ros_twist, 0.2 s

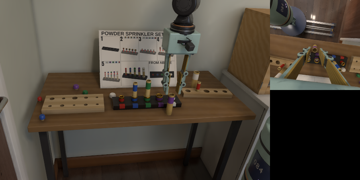R 445 -273 933, 0 0 -100, 100 0 0, 41. Base. Camera 766 509 1368, -18 -86 -48, -98 17 6

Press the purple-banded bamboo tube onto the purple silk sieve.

twist: {linear: {x: 0.000, y: -0.001, z: -0.075}, angular: {x: 0.00, y: 0.00, z: 0.00}}
gripper: {position: 0.041}
cmd_vel: {linear: {x: 0.000, y: 0.000}, angular: {z: 0.00}}
